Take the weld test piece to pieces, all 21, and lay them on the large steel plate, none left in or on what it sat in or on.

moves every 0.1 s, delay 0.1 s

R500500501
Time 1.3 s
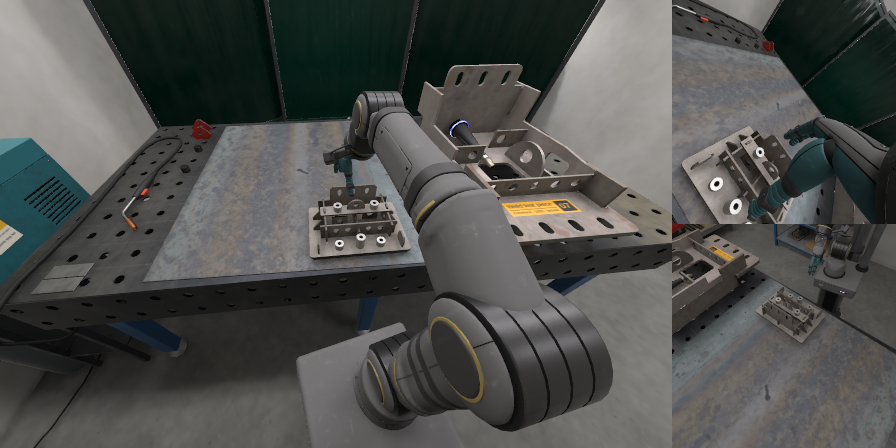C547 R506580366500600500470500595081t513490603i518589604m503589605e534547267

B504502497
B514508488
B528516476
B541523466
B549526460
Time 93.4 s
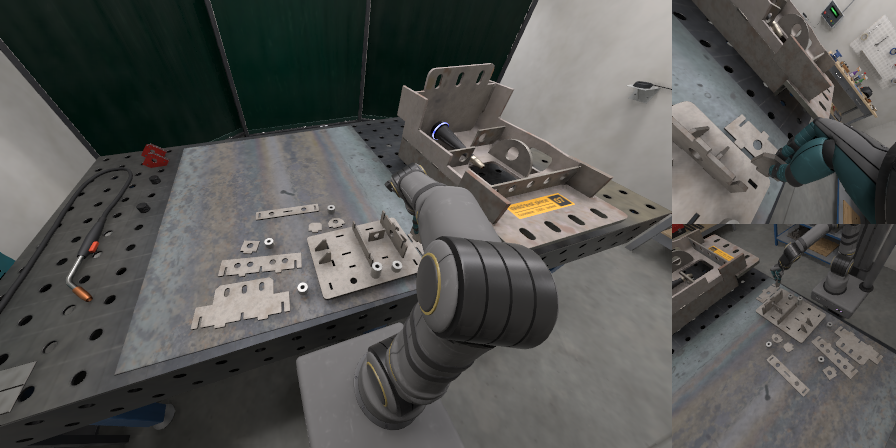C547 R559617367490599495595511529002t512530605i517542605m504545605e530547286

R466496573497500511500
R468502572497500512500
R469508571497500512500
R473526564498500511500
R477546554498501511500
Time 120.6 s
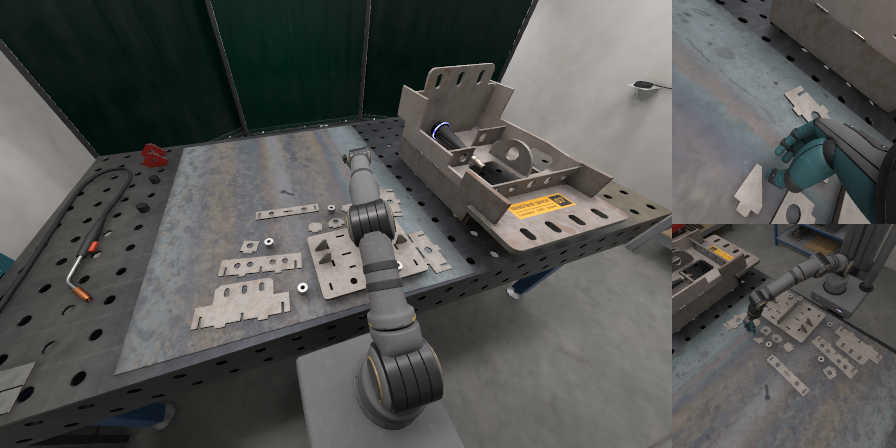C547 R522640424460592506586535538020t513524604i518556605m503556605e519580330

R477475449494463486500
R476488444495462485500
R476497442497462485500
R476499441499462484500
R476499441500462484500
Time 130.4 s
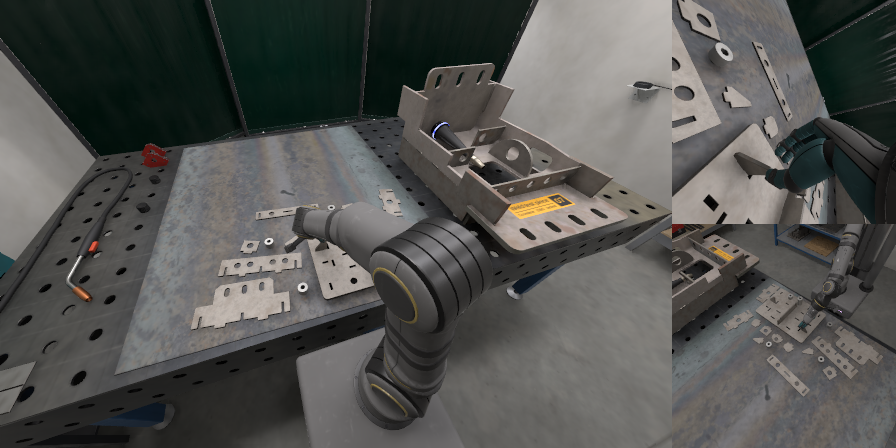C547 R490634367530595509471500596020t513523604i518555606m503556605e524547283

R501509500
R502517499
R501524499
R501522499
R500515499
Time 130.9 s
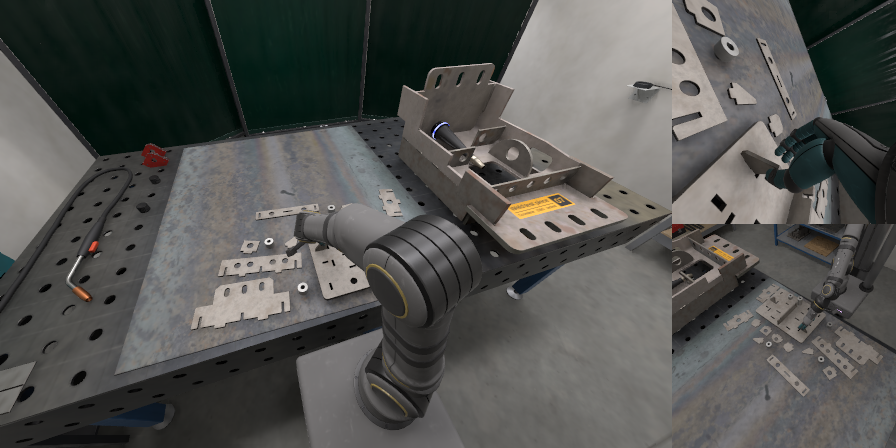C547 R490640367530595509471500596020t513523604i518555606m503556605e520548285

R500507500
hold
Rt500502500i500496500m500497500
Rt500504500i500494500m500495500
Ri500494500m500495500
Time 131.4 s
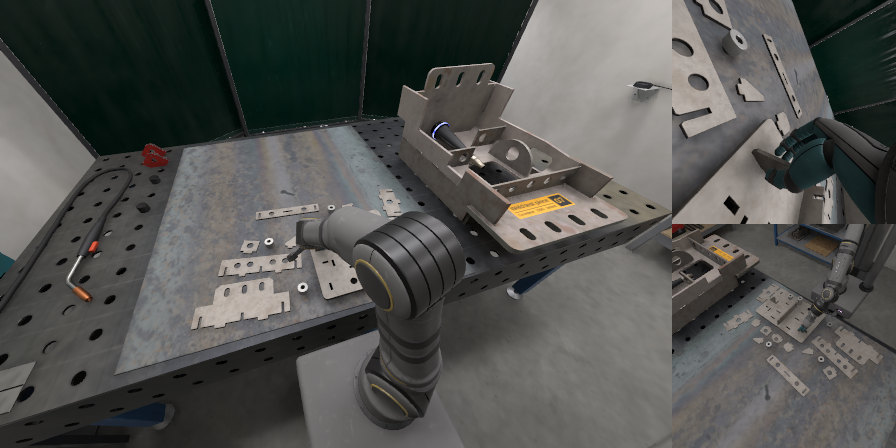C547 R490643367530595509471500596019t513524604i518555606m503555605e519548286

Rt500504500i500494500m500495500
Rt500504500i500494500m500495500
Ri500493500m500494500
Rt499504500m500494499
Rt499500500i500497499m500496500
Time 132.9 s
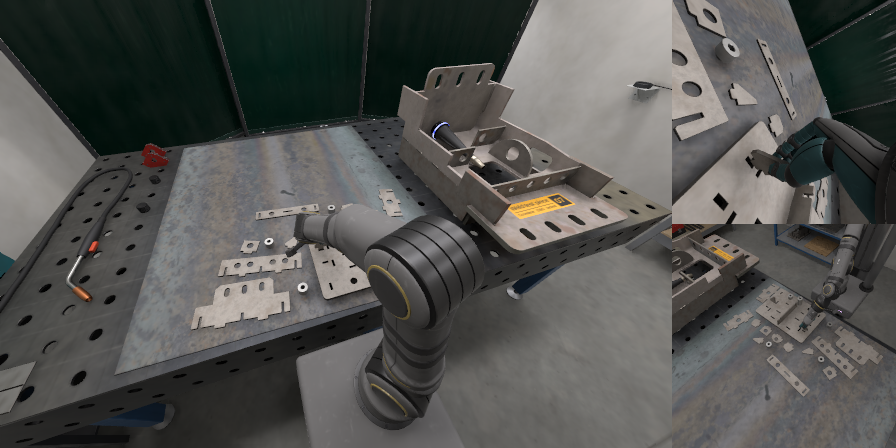C547 R490637366530595509471500596002t513531604i518544606m503545605e523548284

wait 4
R500500501
hold
hold
R492498511497492499500
R484496521494482497500
R476496532490472495500
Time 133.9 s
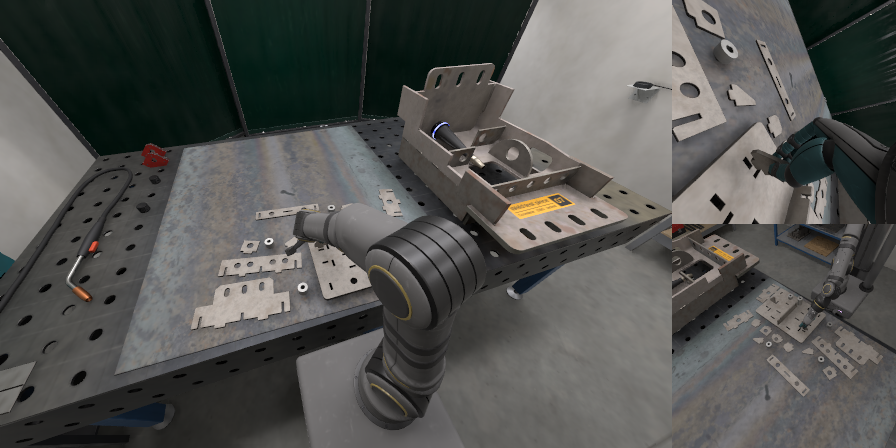C547 R488636368530595508466503594002t513531604i518544606m503545605e521548286

R473497536489465493500
R472498536489460492500
R473499535489459490500
R474501533490459489500
R474504532492459488500
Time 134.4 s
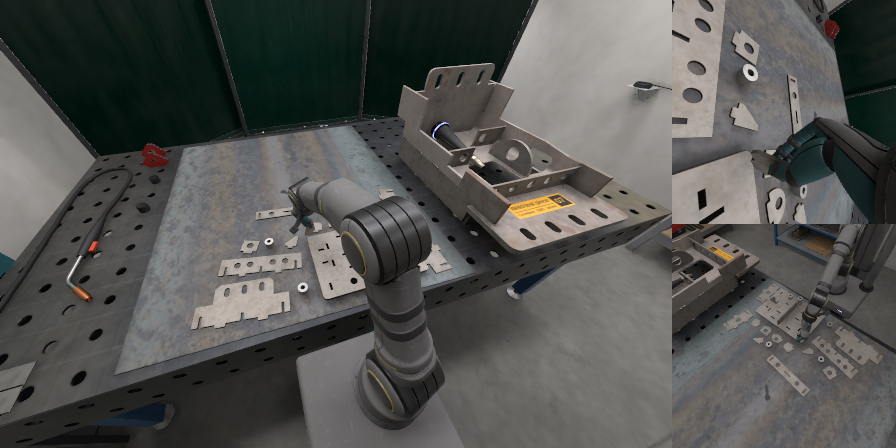C547 R478635382537592510428521566002t513531604i518544606m503545605e516553299

R474509532494458487500
R475515531496460486500
R481524523497466488500
R487529514499474491500
R488528506500484495500
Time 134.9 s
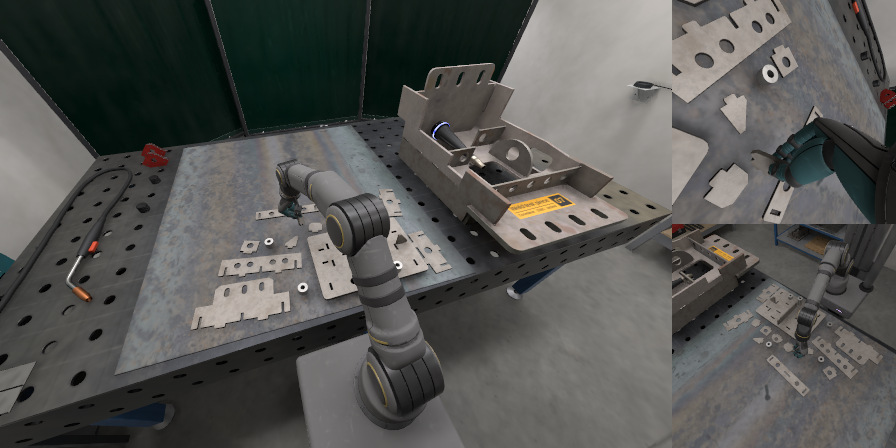C547 R467640396544586526410543511002t513531604i518544606m503545605e510569319

R487524502t501510497i499492497m501497498
R491517500t500503499i500497499m500499499
R499510500t500499500i500501500m500501500
R503505501t501498500i500501500
Rt501498500i500502500m500501500
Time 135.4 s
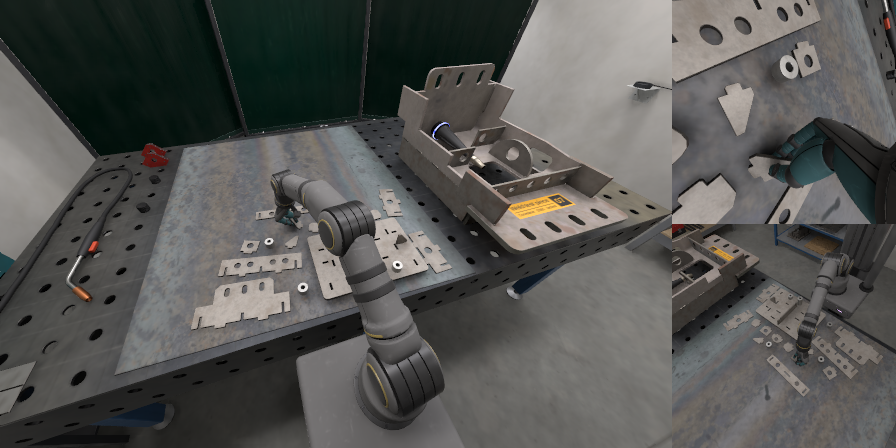C547 R463650398544584533412547498005t512529604i518545606m503547606e507576324

R501501500t501498500i500502500m500501499
Rt501495500i500507499m500506499
Rt501494500i499508499m500508499
hold
Rt500499500i500503500
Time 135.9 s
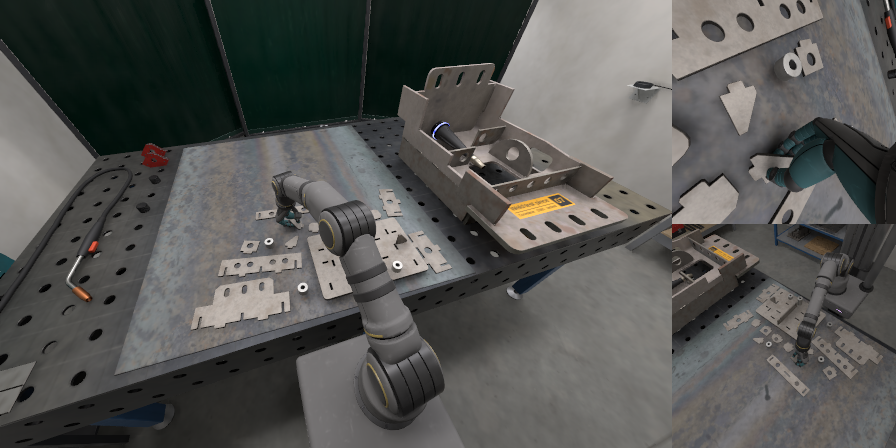C547 R463651398544584532412547498018t513523604i518553605m503554605e507576324

R501499500t499502500
R501498500m501500499
Rm501499499
Rt500501500m501498500
hold
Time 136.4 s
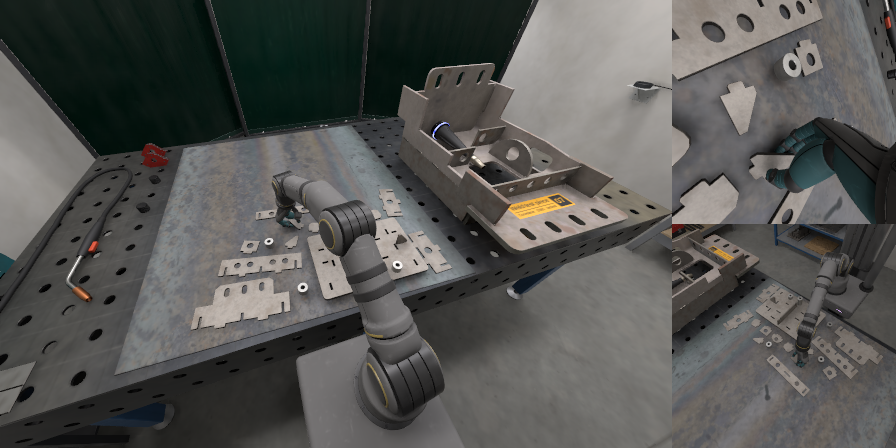C547 R463650398544584532412547498019t512524604i518554605m504557605e507576324

Rm500498500
hold
Rm499498500
R495500500500500502500
R485499499500500505500
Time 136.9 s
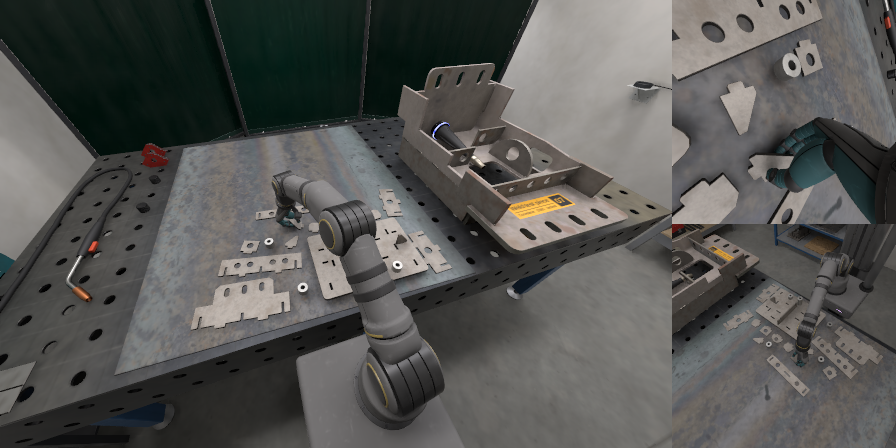C547 R463650398544584532412547498018t513524604i518554605m504555605e507576323

R478495499500500509500
R477488499500500511500
R488475498499500511500t500494500i500506500m500506500
R503458494498501509500t500488500i500512500m500512500
R523453485496501507500t500487500i500513500m500514500
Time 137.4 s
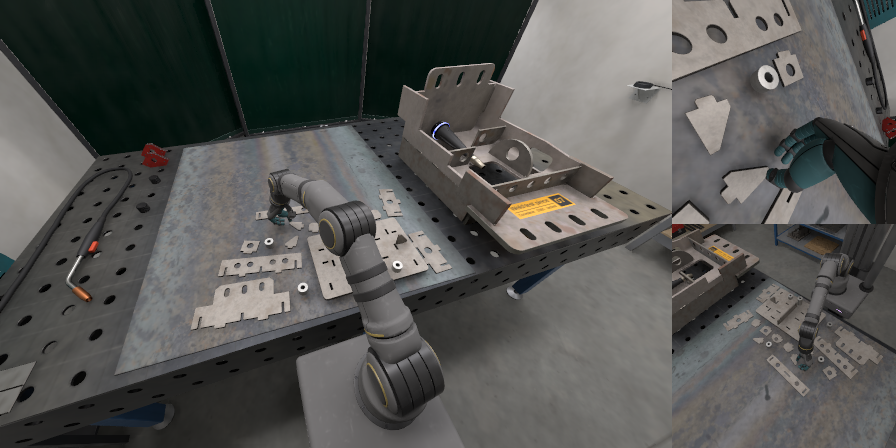C547 R455647397534588532407536498019t512523604i518555605m503555605e507576324

R541459473494501507500
R555475463493501507500t500495500
R563488456492501507500
R565496453492501507500
R566499453491501508500
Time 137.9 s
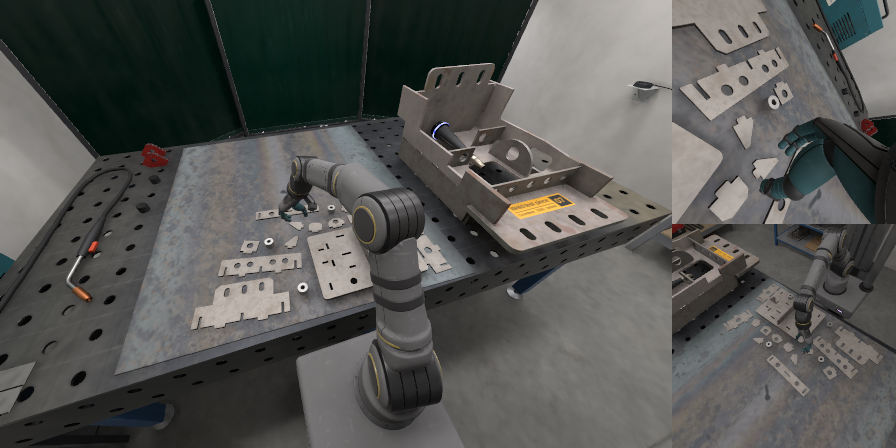C547 R474632383523594524403524497046t512510604i518568605m503569605e526556308

R567499453491501508500
R568499453490501508500
R568500453490500508500
R568501454490500508500
R567501455491500508500
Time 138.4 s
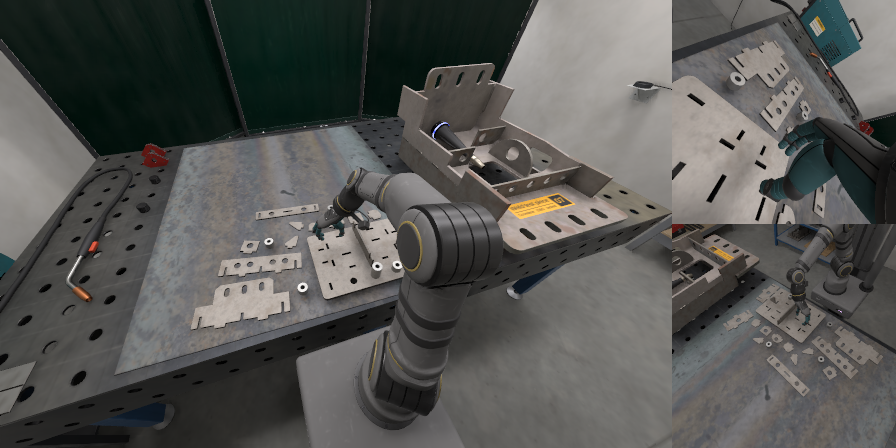C547 R501631364512598513401512496046t512510604i518568605m503569605e532549292

R567501455492500507500
R559502459493500506500
R546506468494499504500
R530507480
R515505490497499501500
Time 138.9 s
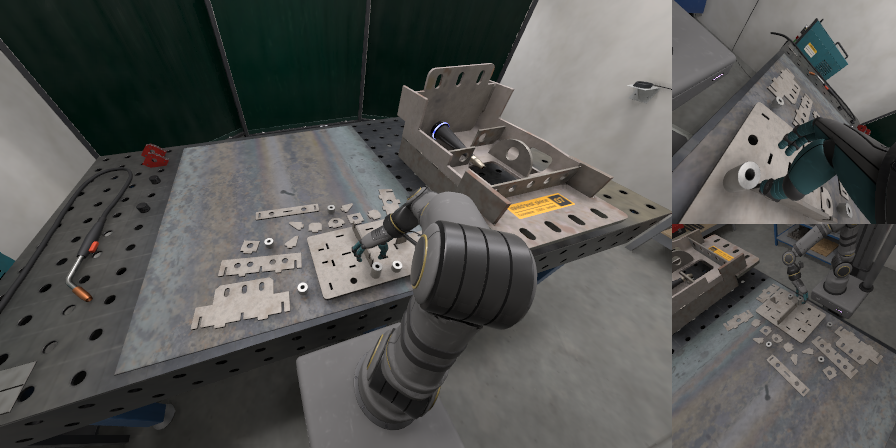C547 R527632345501600503400501496046t512510604i518568605m503569605e533547283

hold
R501500500499500500500
hold
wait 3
R500501501
hold
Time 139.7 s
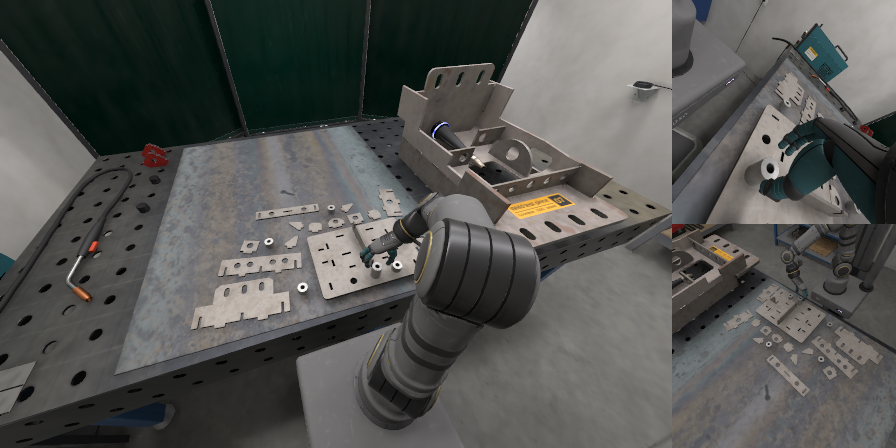C547 R531633342500600500400500495046t512510604i518568605m503569605e534547283

hold
hold
R500508501
R500515501
R500520501
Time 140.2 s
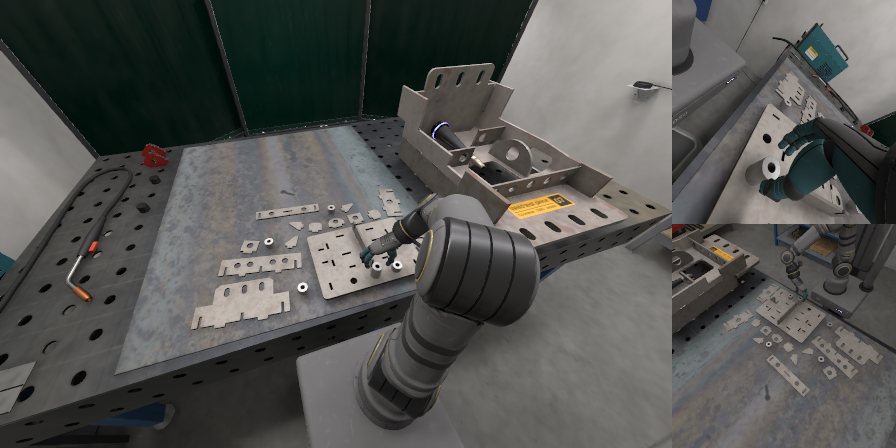C547 R531635342500600500400500495046t512510604i518568605m503569605e534547284

R500518500
R500512500
R500506500
hold
Rt500504500i500497500m500497500
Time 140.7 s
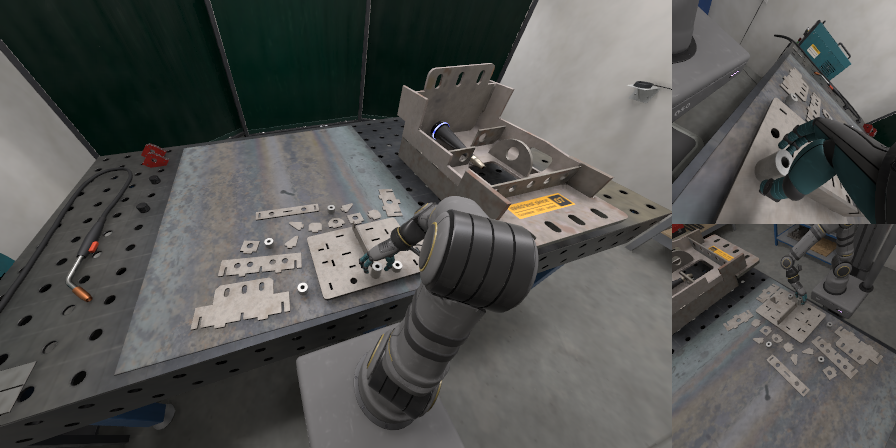C547 R531641342500600500400500495046t512510604i518568605m503569605e536548287

Rt500510500i500492500m500492500
Rt500513500i500488500m500488500
Rt500502500i500499500m500499500
Rt501505499i499497499m500499499
Rt501509498i499496499m500499499
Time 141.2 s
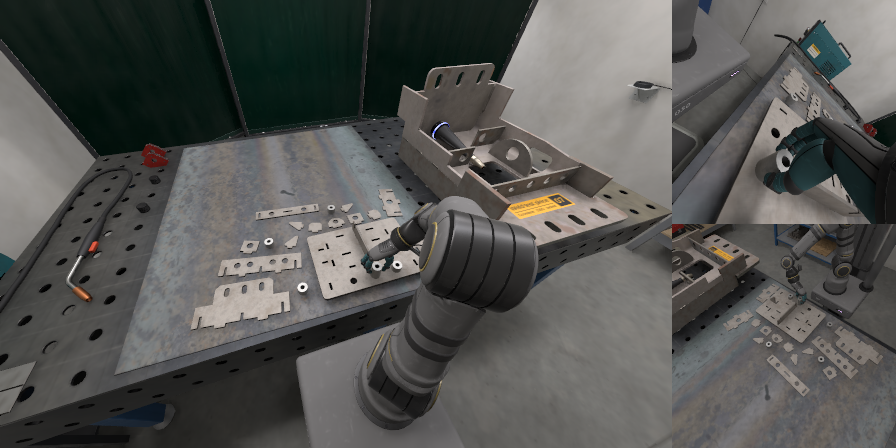C547 R531641342500600500400500495031t512518605i518561605m503562605e536548287

Rt501513497i499492498m500495499
hold
R500499501i500493499
R500496501t501510498
R500492501
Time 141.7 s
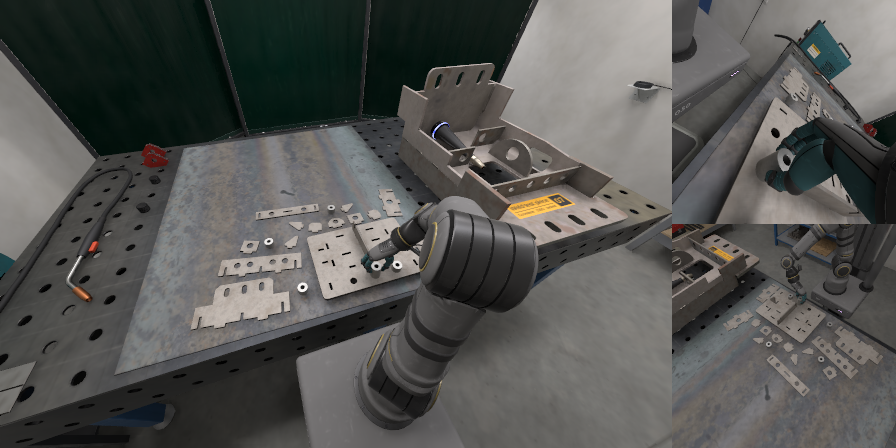C547 R531641342500600500400500495024t513522604i517558605m503559605e536548287

R500485501t501511497i500492498m501496499
R500480501
R500483500
hold
hold
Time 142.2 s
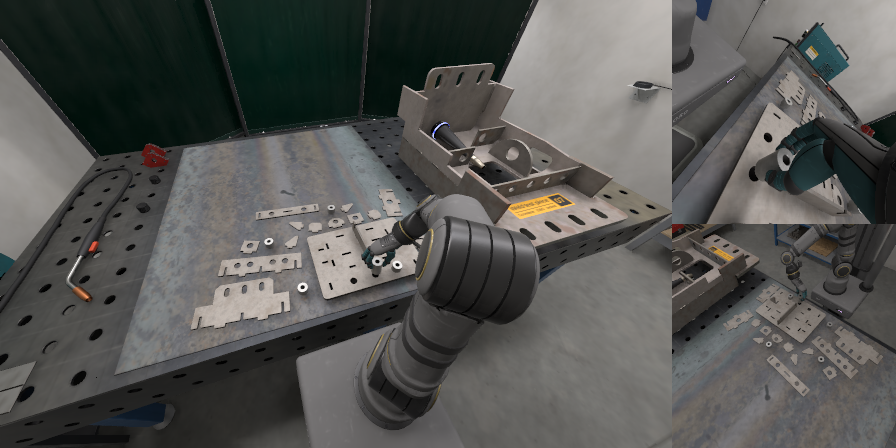C547 R531635342500600500400500495024t513522604i518558605m504559605e534547284

hold
R500483502500504500500
R499465504500508500500
R496445511500514500500
R492437521500519500500
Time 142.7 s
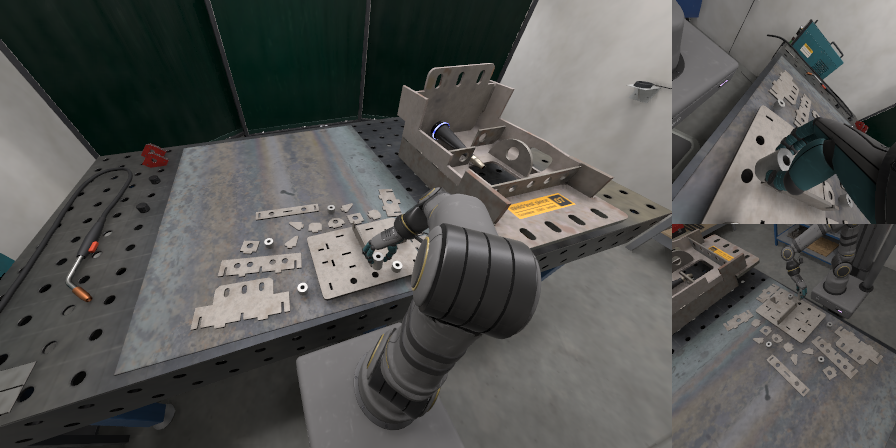C547 R531627343501600500400501501024t513522604i518558605m504559605e533547281

R484444541500524500500
R477458558500526500500
R470477570500528501500
R467489575500529501500
R466497576501530501500
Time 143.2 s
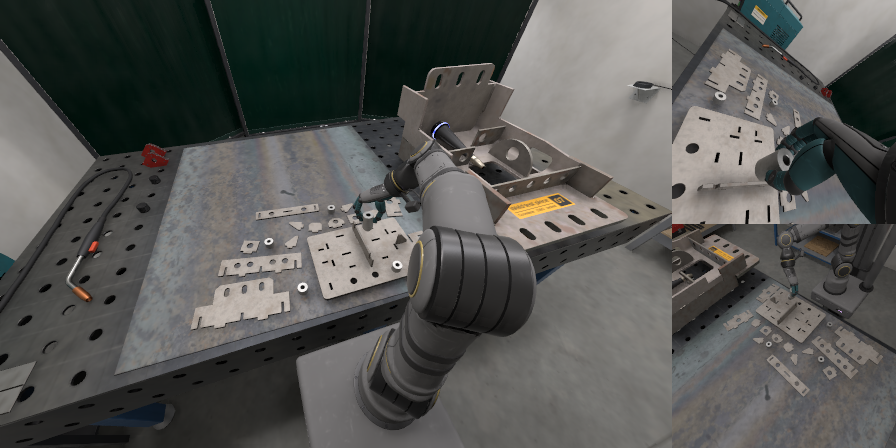C547 R522608364501600499407501538024t513522604i518558605m504559605e531547281

R466500577501531500500
R467501578501531500500
R468501579502531500500t502511498i499492498
R468500579502531500500
R467502578502531500500
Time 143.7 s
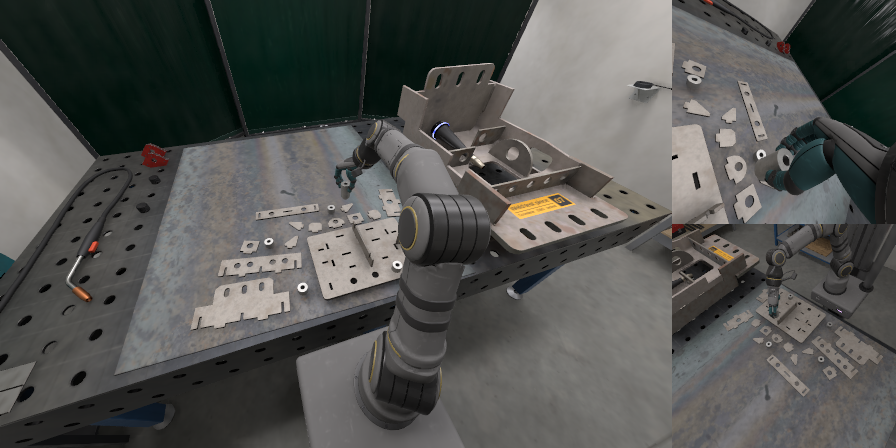C547 R507607399501600498435502576024t513522604i518558605m504558605e534553302

R468517573502530500500
R471535565502529500500
R479556549502528499500
R486568533502526499500
R493571517502523499500
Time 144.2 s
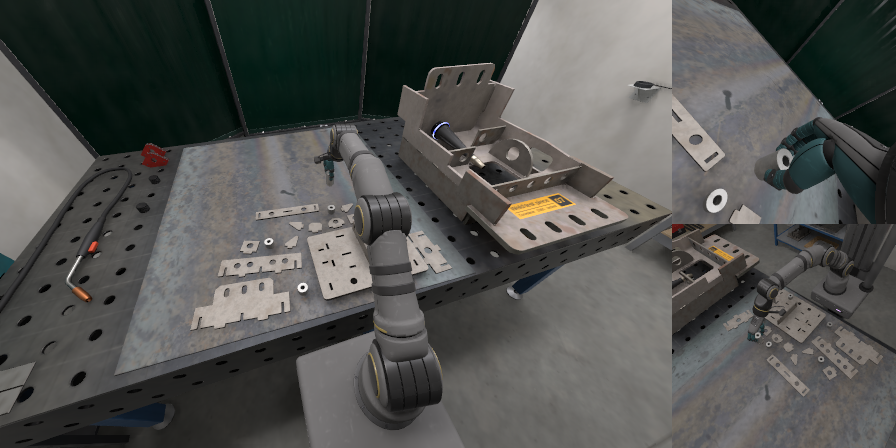C547 R495621427500600498475502597024t514522604i517558605m504558605e522572325

R496564507501518500500
R500548502501512500500
R502531500501506499500t500508498i500494499m500497499
R502515500t500503500i500498500m500499500
Rt500499500i500501500m500501500
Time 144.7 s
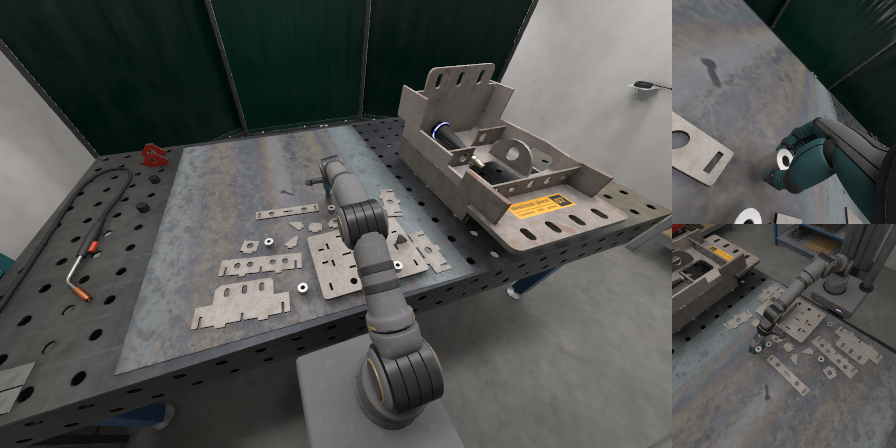C547 R494643430500600500497500600024t514522604i518558605m504558605e515580329

Rt500499500i500501500
Rt500499500i500502500m500502500
Rt500498500i500503500m500503500
Rt500493500i500506500m500506500
Rt499489499i500508500m500508500
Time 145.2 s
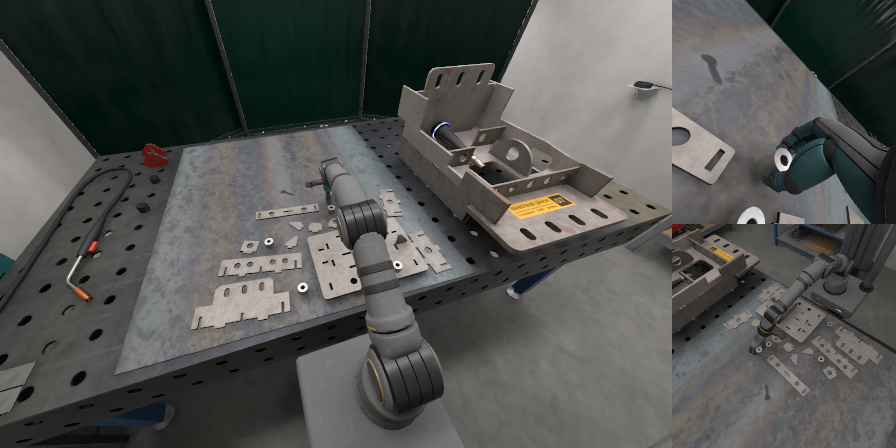C547 R494644430501600500497500600030t514519605i518561605m504561605e514580329

Rt499492500i500506500
hold
hold
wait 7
R501484499500499500500
R503469496500497500500
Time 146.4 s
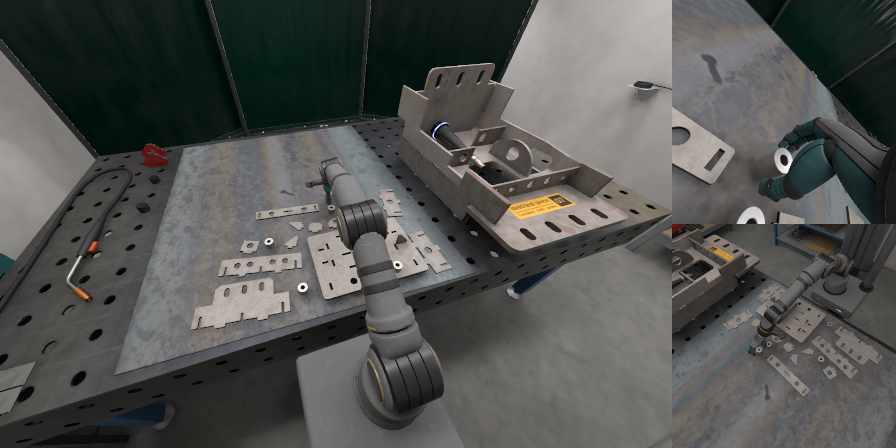C547 R494644430501600500497500600046t513510605i518568605m504568605e514580329

R512457482500491500500
R524457466500485501500
R535469449499479501500
R541483438499476500500
R543495433499474500500
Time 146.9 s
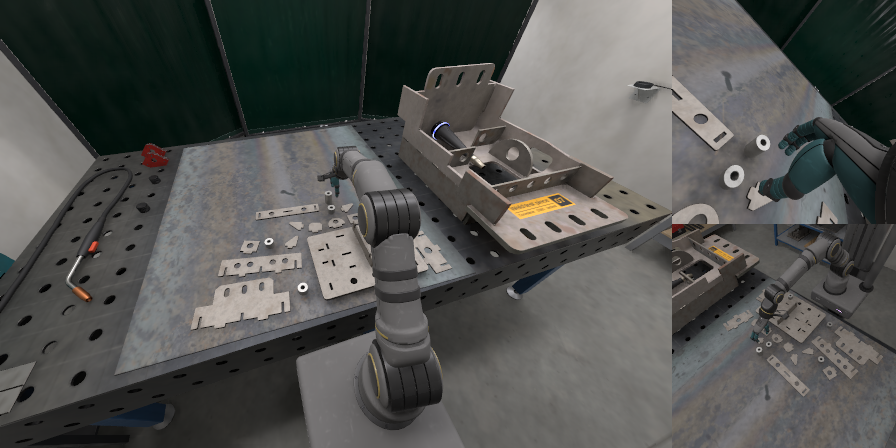C547 R502628417500600500477500597046t513510605i518568605m504569605e523565320

R543499432500473500500
R544500432499473500500
R546500432499472500500
R547500431499472500500
R547500430499472500500
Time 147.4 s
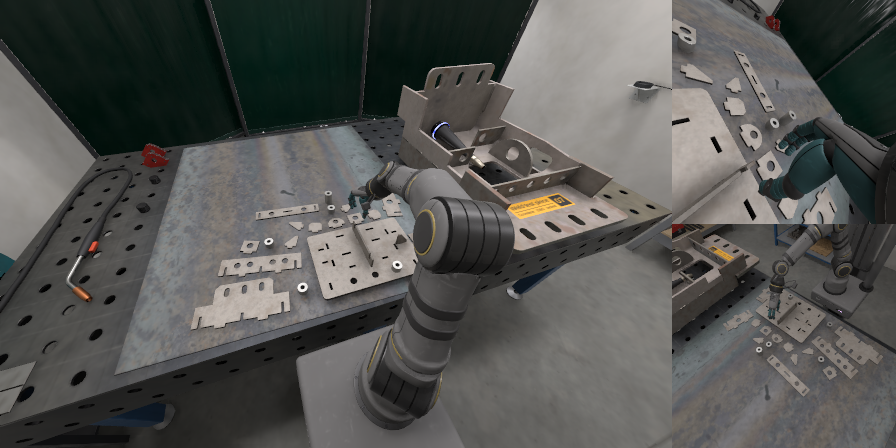C547 R522628387501600501440500580046t513510605i518568605m504569605e538551298

R546501429499472500500
R544504430498473500500
R543512434498475501500
R539521441498477501500
R529530458499482500500
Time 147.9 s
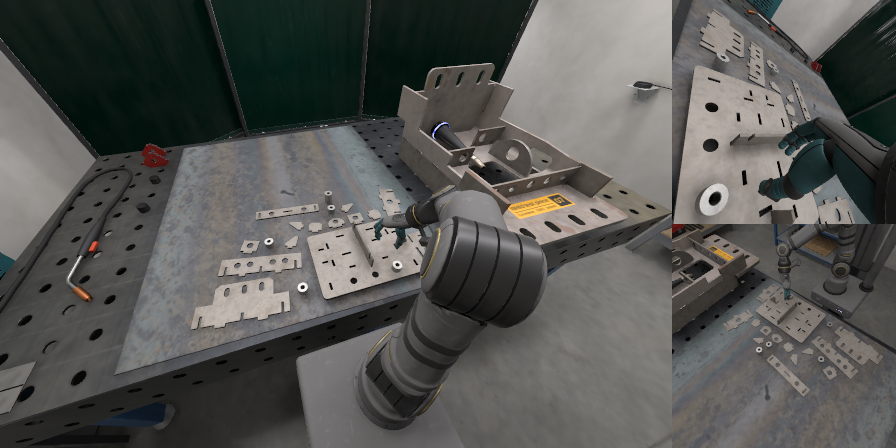C547 R542630357501600501413500550046t513510605i518568605m504569605e536547284

R516533476499487500500
R507525490499493500500
hold
hold
hold
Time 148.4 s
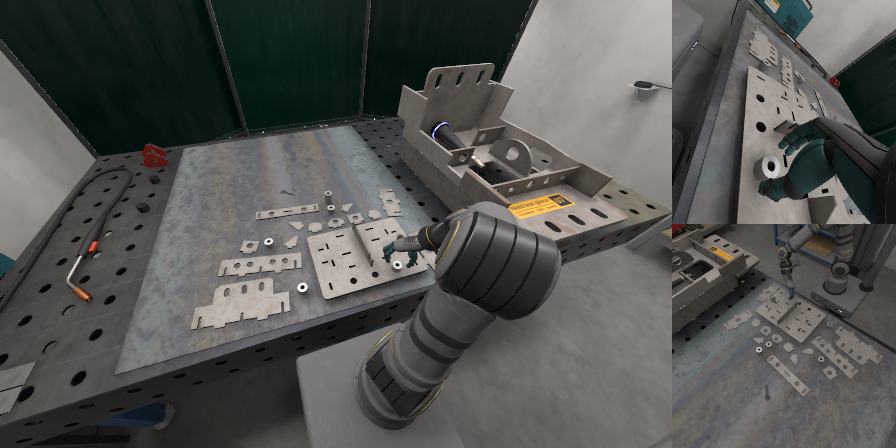C547 R548640348500600500407500536046t513510605i518568605m504569605e541548286

hold
R499511500
R499520499t500504500i500497500m500498500
R499519499t500509500i500492500m500492500
Rt500512500i500488500m500488500
Rt500505500i500494500m500494501
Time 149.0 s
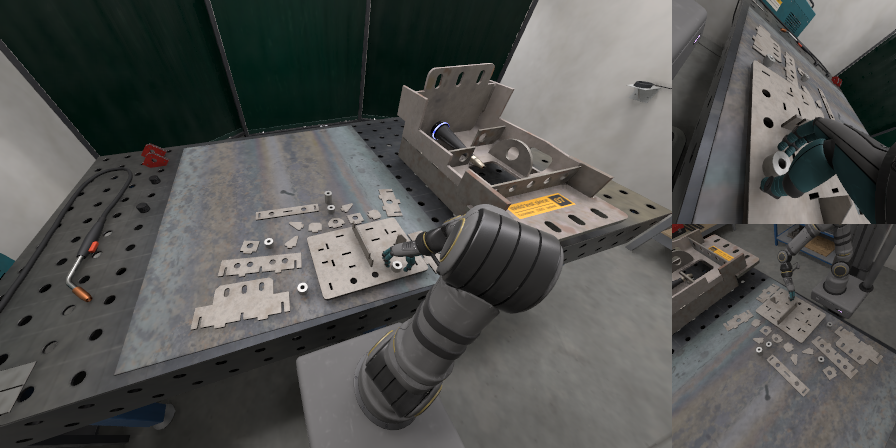C547 R548646347500600500407500536036t513515605i518563605m504564605e543549288

Rt500505499i500497500m500499500
Rt500509498i500495499m500498499
Rt501512497i500493498
R500496501t501508498i500495498
R499492501t500509498i499494498m500497499
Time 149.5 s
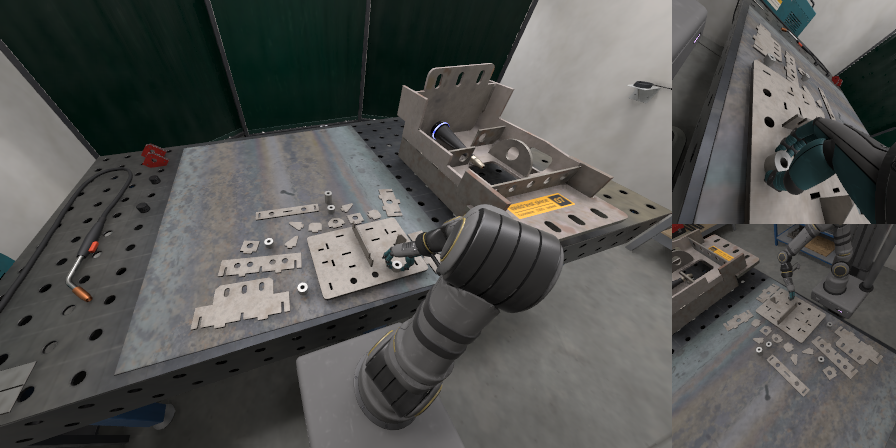C547 R548646347500600500407500536024t513521604i518557605m504559605e543549288

R499485501i499494499
R499481501
R499484501t501509498
R500491501t501510498
Rm500497499
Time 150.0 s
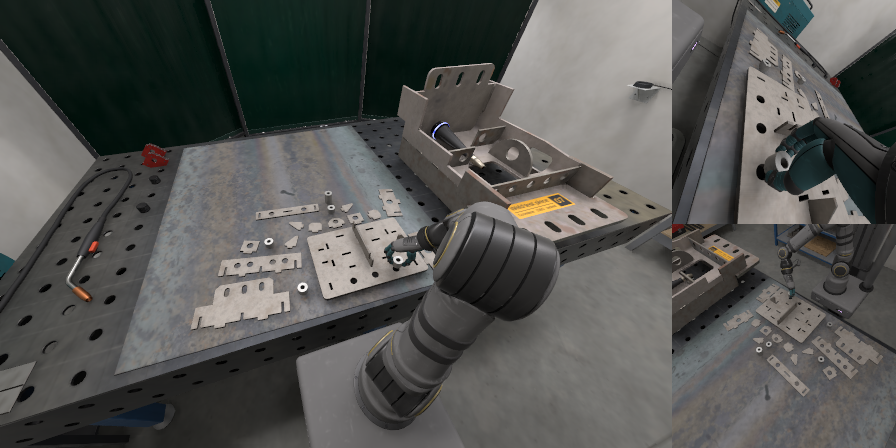C547 R547640347500600500407500536024t512521604i517557605m503559605e540548286

hold
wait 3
R501486503500503500500
R503472510500507500500
R511463529500515500500
R519466549500521500500
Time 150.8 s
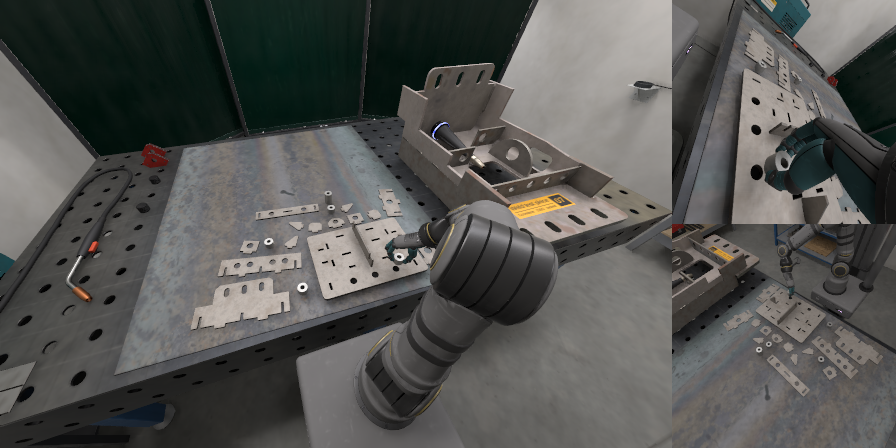C547 R548634349501600500409500541024t513522604i517557605m503559605e538548284

R527477566500527500500e526508521
R530489573500529500500
R532498576500531500500
R530505574501531500500
R526521567501531500500
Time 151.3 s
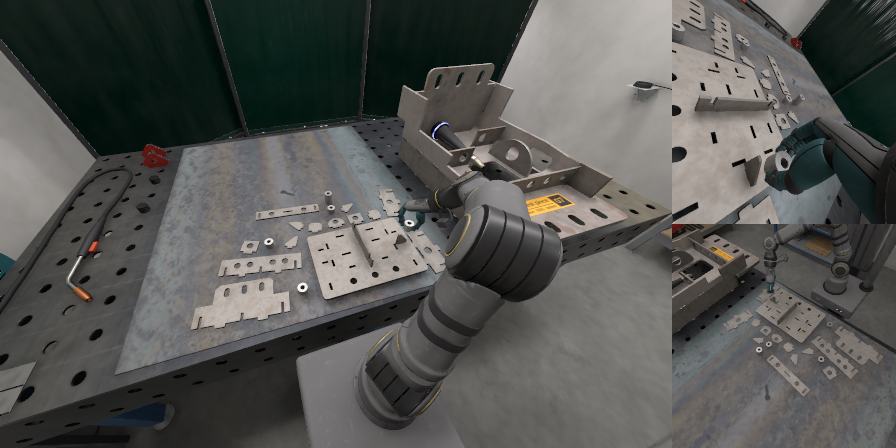C547 R559626375500600499430501571024t513522604i517557605m503559605e548552293

R522537557502530500500
R515549539501525499500
R509551522501520499500
R503541508501512499500
R500528502501506499500t501507499i500495499
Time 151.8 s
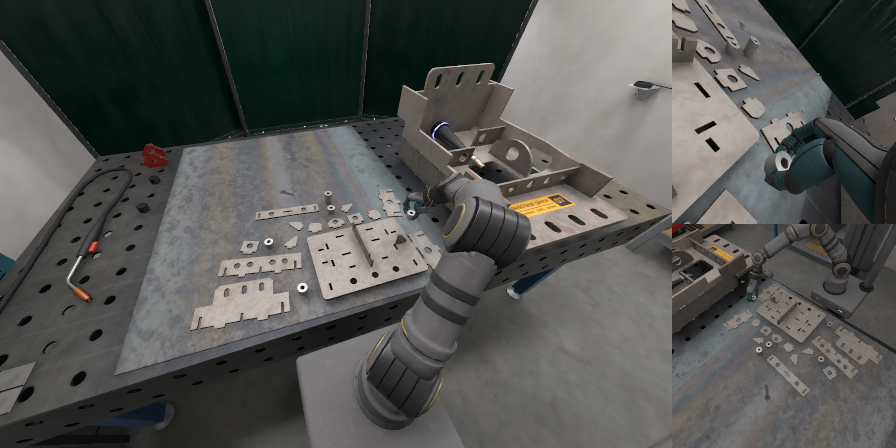C547 R568642398500600499465501593024t513522604i517557605m503559605e555562308

R499515500t500502500i500498500m500499500
R499506500t500499500i500501500m500501500
Ri500502500m500502500
Rt500499500i500502500m500502500
Rt500498500i500503500m500503500
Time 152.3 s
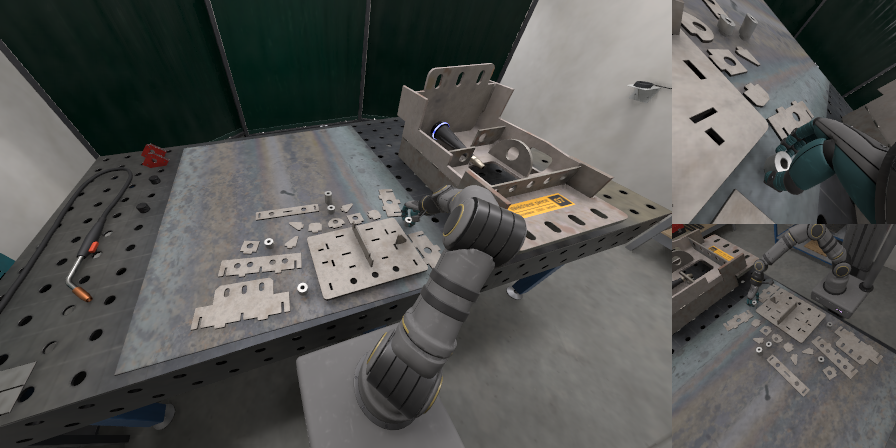C547 R568649398500600500470500595027t513520605i518559605m503560605e556564310

Rt500493500i500506500m500506500
Rt500491500i500509500m500508500
Rm500505500
hold
hold
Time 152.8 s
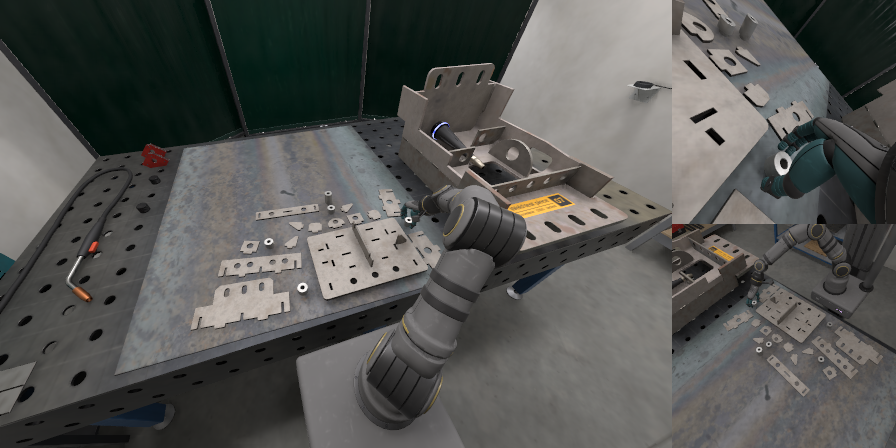C547 R568649398501600500470500595043t512512605i518567606m503568605e556564310

hold
hold
Rt500499500
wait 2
R499484500500501501500
R498467497499501503500t500503500i500497500m500497500
R493450484497500509500t500509500i500492500m500492500
R487447469495500515500t500512500i500488500m500488500
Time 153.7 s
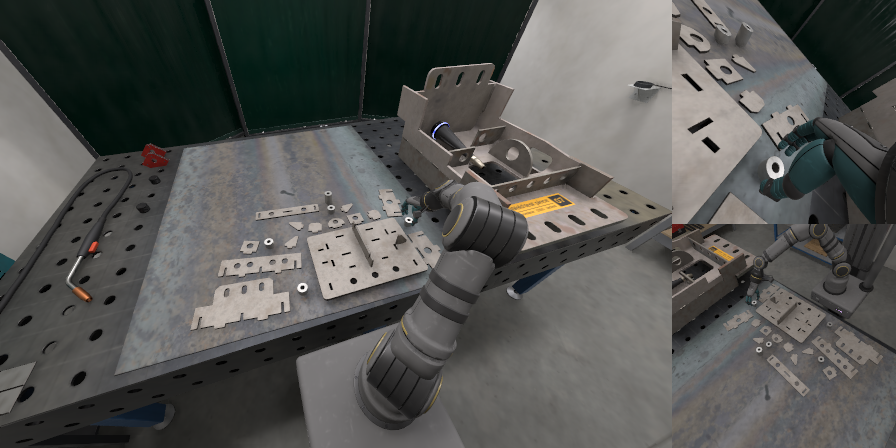C547 R567640396497600498470500595040t512513605i518565606m503565605e554560307

R478461452494500520500t500502500i500499500m500499500
R472482442493500521500t501506499i500496499m500498500
R473503447494500518500t500503500i500496500m500496500
R480513461496500513500t500502500i500497500m500498500
R489512479497500507500t500505499i500495499m500497499
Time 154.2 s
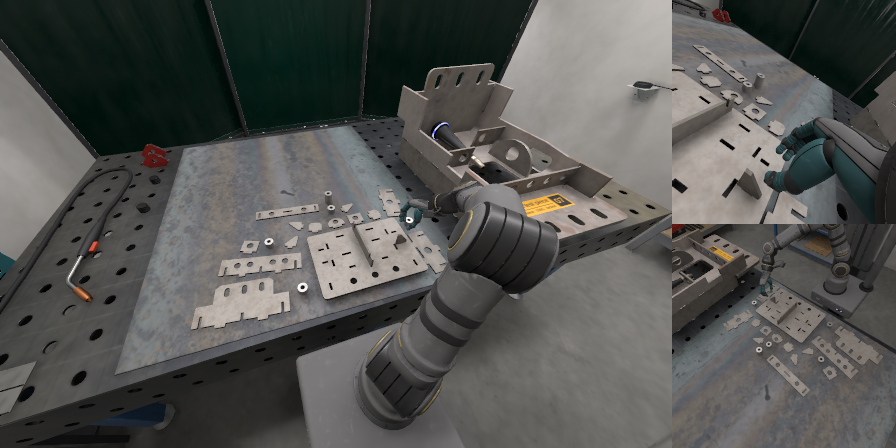C547 R557631376472596491471500596024t513521604i518558605m503558605e549553295

R495507491t500501500i500499500m500499500
Rt500504499i500497500m500498500
Rt500500501i500500501
Rt500502500i500499500
Rt500499500i500501500
hold
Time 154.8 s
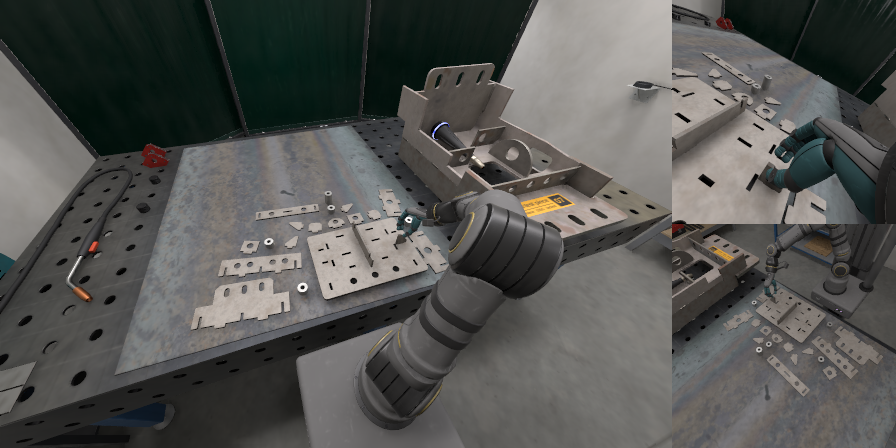C547 R555634372468594489470501596019t513524604i518555605m503556605e549552293

R500504501t500499500
R500513503
R500520504
R500524503
R501519502
R500511501
